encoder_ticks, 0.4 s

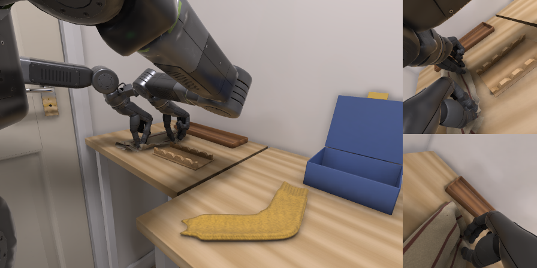R joints 52 44 -58 86 24 -95 87, 531 -374 16, -7 -7 -99, 57 -82 2, 17, tips 15 31 124, 24 67 126, 6 59 126, -10 40 66, -21 39 60. L joints 73 -17 -91 51 68 -49 17, 462 -254 23, -10 2 -100, -56 82 7, 0, tips 13 -37 125, 23 -45 124, 6 -48 126, -10 -43 56, -22 -42 51. Torso joints 328. Base. Camera -242 -285 273, 93 -22 -30, -22 -97 3
2635,2548,1383,3032,2326,971,3033,17,15,31,124,24,67,126,6,59,126,-10,40,66,-21,39,60,2875,1860,1010,2628,2825,1489,2243,0,13,-37,125,23,-45,124,6,-48,126,-10,-43,56,-22,-42,51,328,0,0,2048

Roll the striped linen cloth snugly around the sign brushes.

2628,2546,1381,3039,2330,965,3037,4,15,37,124,24,59,125,6,51,125,-10,40,66,-21,40,60,2875,1859,1010,2627,2825,1488,2242,0,17,-56,119,21,-40,122,6,-40,121,-10,-44,55,-21,-42,51,328,0,0,2048
